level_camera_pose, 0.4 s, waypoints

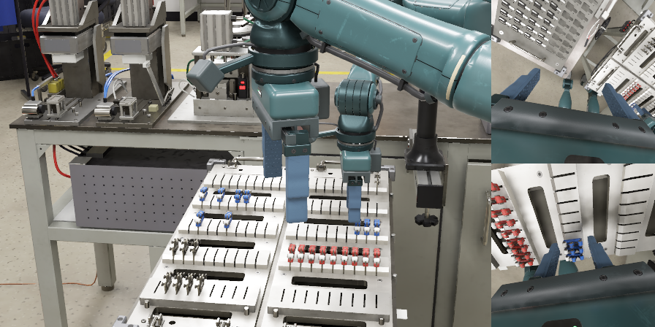R 181 573 1226, 0 100 0, 8 0 100, 50. L 33 314 730, 0 100 0, -16 0 99, 110. Base. Camera 1432, -1 37 93, 100 2 0
R545643557500600500508500600050 L508579433500600500484500599110 B500500500

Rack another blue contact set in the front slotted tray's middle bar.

R535641566500600500437500578050
